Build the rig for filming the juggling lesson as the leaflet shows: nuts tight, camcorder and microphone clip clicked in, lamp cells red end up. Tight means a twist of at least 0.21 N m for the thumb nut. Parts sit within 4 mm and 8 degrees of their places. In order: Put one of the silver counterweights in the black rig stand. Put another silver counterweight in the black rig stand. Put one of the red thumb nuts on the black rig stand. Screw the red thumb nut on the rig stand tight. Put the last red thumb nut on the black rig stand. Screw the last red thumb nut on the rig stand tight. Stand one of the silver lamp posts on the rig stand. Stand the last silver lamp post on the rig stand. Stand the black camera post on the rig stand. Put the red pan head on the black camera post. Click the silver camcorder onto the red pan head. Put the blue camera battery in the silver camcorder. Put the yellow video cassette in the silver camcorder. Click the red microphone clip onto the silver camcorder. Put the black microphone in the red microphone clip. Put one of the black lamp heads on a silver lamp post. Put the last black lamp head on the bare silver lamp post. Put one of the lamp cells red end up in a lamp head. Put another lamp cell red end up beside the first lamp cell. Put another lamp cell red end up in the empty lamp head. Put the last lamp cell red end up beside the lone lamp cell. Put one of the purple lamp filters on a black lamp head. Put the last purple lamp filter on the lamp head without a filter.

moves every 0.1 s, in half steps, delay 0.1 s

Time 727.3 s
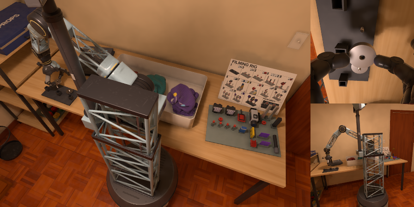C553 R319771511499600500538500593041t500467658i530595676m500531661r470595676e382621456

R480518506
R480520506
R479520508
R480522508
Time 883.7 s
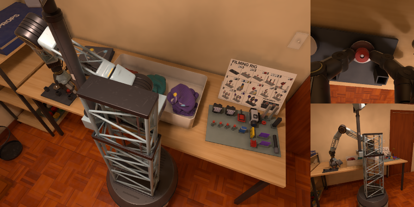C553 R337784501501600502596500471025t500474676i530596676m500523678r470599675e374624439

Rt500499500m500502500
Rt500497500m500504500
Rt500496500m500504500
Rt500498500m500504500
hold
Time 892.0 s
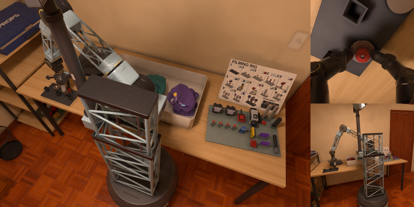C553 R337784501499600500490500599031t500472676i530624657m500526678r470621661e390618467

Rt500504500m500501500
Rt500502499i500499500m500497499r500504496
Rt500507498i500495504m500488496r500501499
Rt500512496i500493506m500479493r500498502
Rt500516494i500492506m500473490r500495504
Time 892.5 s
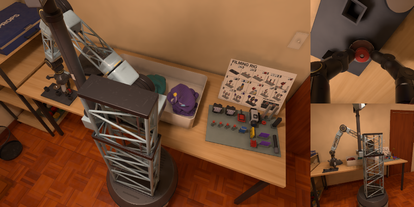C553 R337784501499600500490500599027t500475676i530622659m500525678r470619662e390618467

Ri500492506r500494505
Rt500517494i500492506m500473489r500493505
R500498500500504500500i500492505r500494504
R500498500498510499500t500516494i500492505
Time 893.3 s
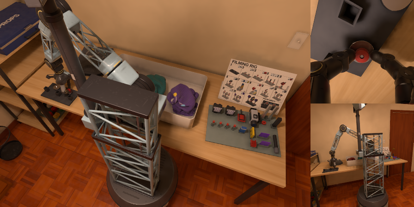C553 R337784501499600501498499600026t500476675i530602673m500525678r470603673e389618465

Ri500494503
hold
Rr500499500
hold
Rt500509497m500484495
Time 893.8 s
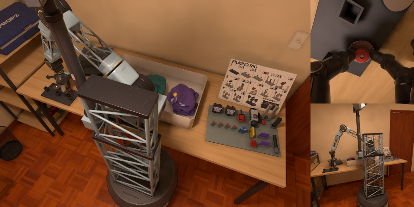C553 R337784501499600501495499600026t500476675i530595676m500525678r470606671e389617465

Rt500501500i500501500m500499500r500502499
Rt500499500m500501500r500501500
Rr500501500
R500500500t500499500i500499500m500502500
Rm500502500
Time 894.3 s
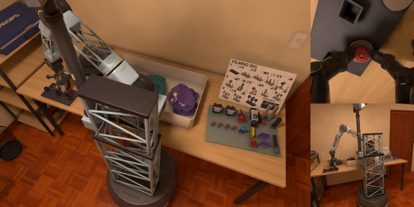C553 R337784502499600501495499600029t500474676i530596676m500526678r470608670e389618466

Rt500498500m500502500
hold
Rt500498499m500501500
Rt500498500i500509496r500505497
R500498500500494500500i500517491r500510492
R500496500500478500500i500520488r500508494
R500496500500466500500i500518487r500507494
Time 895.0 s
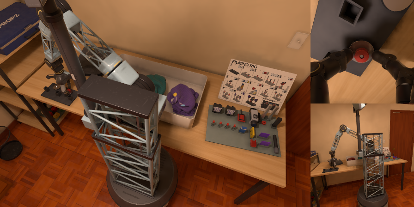C553 R337784502499600501494499600034t500471676i530604672m500528678r470610669e389618466

R500498500500462500500t500499500i500512491r500506495
R502500501500468500500i500508493r500513489
Ri500504496
Ri500502498
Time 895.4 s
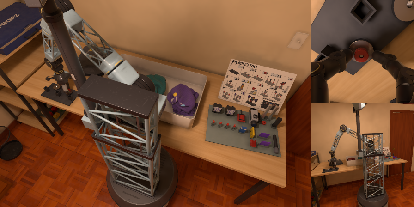C553 R337784502499600501470499595035t500470676i530623659m500528678r470615665e391617469

Ri500503497r500505496
Ri500503497r500504496
R501498498t500503500i500504496m500496500r500502498
R499498497t500505500m500494500
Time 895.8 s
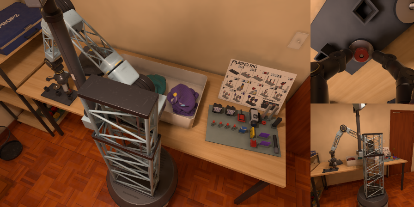C553 R337784502499600500468499595035t500470676i530620662m500528678r470624658e392617469

R499498497m500494500
Rt500505500m500494499
R501498498t500505500m500494499
Rt500501500m500497499
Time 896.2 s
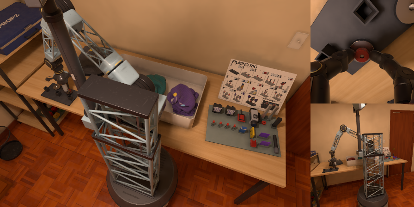C553 R337784501499600500469499595024t500475676i530619662m500522679r470625657e392617469

Rt500505498i500503497m500490496r500496503
Rt500509497i500499501m500483494r500493506
Rt500511496i500495504m500481493r500493506
Ri500494504m500481493r500492506
Rt500511496i500494505r500492506
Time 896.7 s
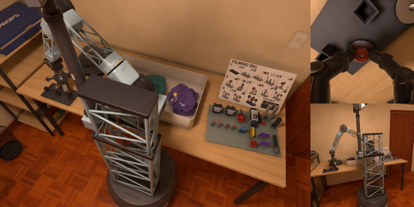C553 R337784501499600500469499595022t500476676i530617664m500521678r470619662e392617469

R501498498500502500500i500493505r500492506
R501498498500506500500i500492505r500492505
R501498498500512500500i500495503r500492505
R500498500500518500500r500492505
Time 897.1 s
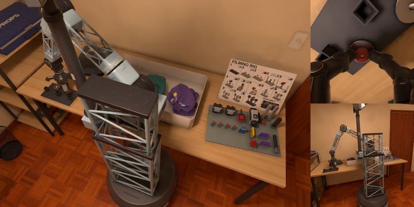C553 R337784501499600500470499596022t500476675i530608670m500521678r470609669e391617469

R500498500500522500500i500497502r500492504
R501498498500528500500
R503500499500532500500
R502500501500534500500i500499500r500496502
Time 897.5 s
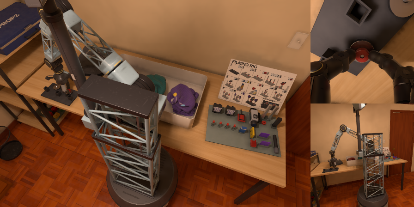C553 R337784501499600501485499599022t500476675i530603673m500521678r470599674e390617467

R502498501500536500500
R502498501500536500500
R500500500500530500500i500497501
R500500500500522500500
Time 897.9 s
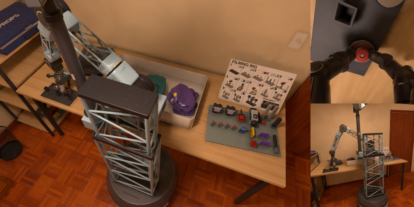C553 R337784501499600501510499600022t500476675i530602673m500521678r470595676e388617464

R501498498500516500500i500496502r500499500
R501498498500514500500i500496502
R503500499500512500500
R503500499500512500500
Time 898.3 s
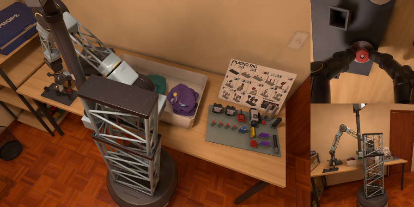C553 R337784501499600501522499598022t500476675i530597675m500521678r470594676e387617462

R504500497500512500500
R504500497500512500500
R504500497501512498500
R504500497499512497500
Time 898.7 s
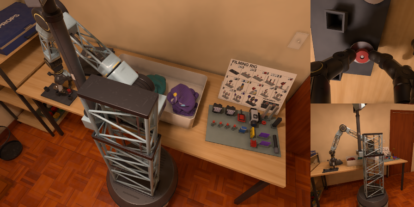C553 R337784501498600501530499595022t500476675i530596676m500521678r470594676e386617461

R504500497498512499500
R505500498500512500500
R506498496500516500500
R504500495500524500500
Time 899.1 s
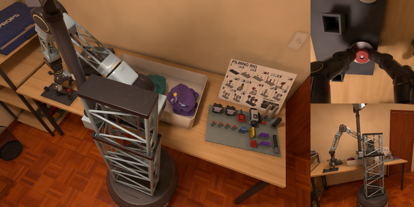C553 R337784502499600501538499593021t500476675i530596676m500521678r470594676e386618460

R504500497500532500500
R502500496500534500500
R501500498500534500500
R501500498500534500500
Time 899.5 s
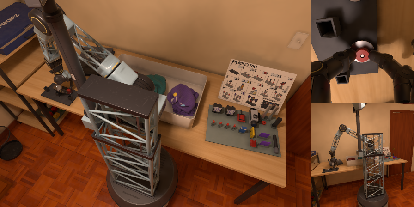C553 R337784501499600501555499583022t500477675i530596676m500521678r470594676e384618457

R499500497500530500500
R499500497500524500500
R499500497500516500500
R500500500500494500500
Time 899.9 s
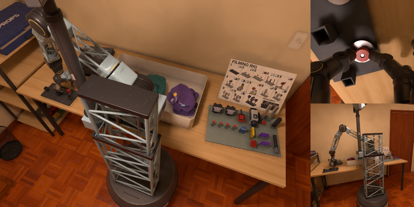C553 R337784501500600502571499571022t500477675i530596676m500522678r470594676e382618454

hold
hold
R501500498500500500500
hold
Rt500516494m500472488r500502499
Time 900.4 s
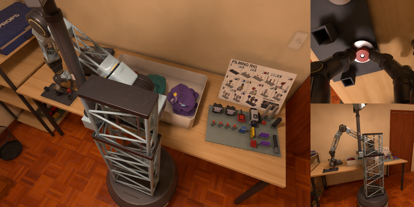C553 R337784501500600502568499573022t500477675i530596676m500522678r470594676e382618454

Rt500519492m500468485
Rm500467485r500501500
Ri500499500
Rr500499501
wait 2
R501498498500506500500
R501498498500510500500
R500500500500514500500
